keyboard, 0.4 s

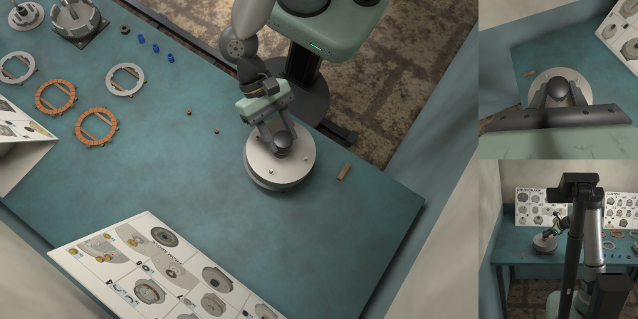R 93 723 301, 43 66 -62, -83 1 -56, 43. Camera 863, 0 94 33, 100 0 0

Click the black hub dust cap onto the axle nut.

> d1 f16 s3 x10
